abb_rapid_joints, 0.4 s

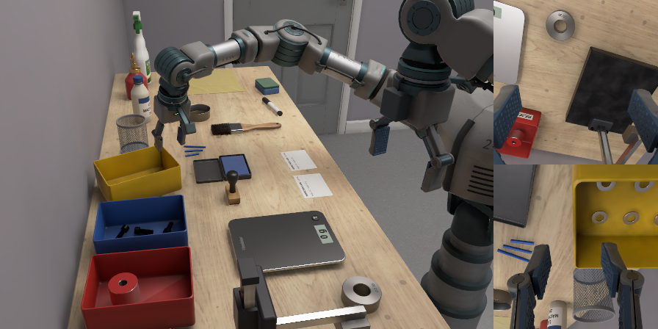R joints 126 40 -125 64 -81 91 -81, 616 -436 113, 3 -29 -96, 99 14 -1, 48. L joints 130 31 -80 90 -59 115 -112, 432 134 301, 0 0 -100, 0 100 0, 96. Torso joints 271. Base. Camera 869 533 637, -37 -77 -51, -90 43 1
T_ROB_R: MoveAbsJ [126.4,40.3,-124.7,64.2,-80.7,90.9,-81.3], vmax, fine, tool0;
T_ROB_R: g_MoveTo 48.2;
T_ROB_L: MoveAbsJ [129.8,31.3,-80.4,89.5,-58.9,115.2,-112.1], vmax, fine, tool0;
T_ROB_L: g_MoveTo 96.0;
Set_torso [271.3];
Set_base [0.0,0.0,0.0];

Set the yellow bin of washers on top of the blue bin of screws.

T_ROB_R: MoveAbsJ [126.0,40.2,-125.0,64.6,-81.1,90.4,-78.8], vmax, fine, tool0;
Set_base [0.0,-0.2,0.0];
